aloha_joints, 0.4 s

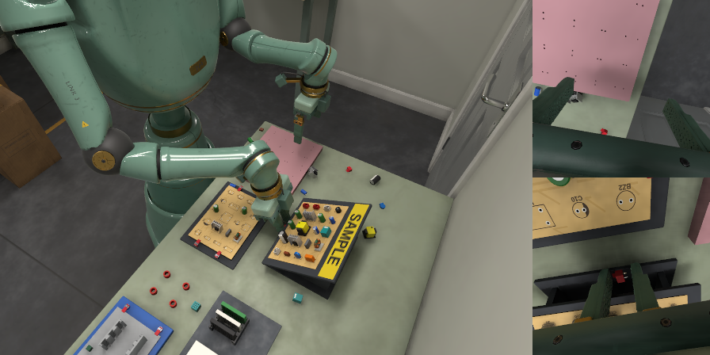R joints 23 15 -44 79 36 -80 59, 463 -132 822, 34 3 -94, -8 100 1, 25. L joints 12 -6 -14 96 47 -135 64, 389 134 897, 0 0 -100, 0 100 0, 110. Torso joints 472. Base. Camera 650 -555 1585, -30 54 -79, 86 51 1
[0.203, -0.102, -0.241, 1.674, 0.821, -2.361, 1.120, 1.00, 0.395, 0.265, -0.773, 1.376, 0.636, -1.399, 1.025, 0.22, 0.472, 0.000, 0.000, 0.000]

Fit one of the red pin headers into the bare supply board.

[0.204, -0.102, -0.241, 1.672, 0.821, -2.361, 1.120, 1.00, 0.400, 0.260, -0.777, 1.353, 0.629, -1.378, 1.017, 0.22, 0.472, 0.000, 0.000, 0.000]
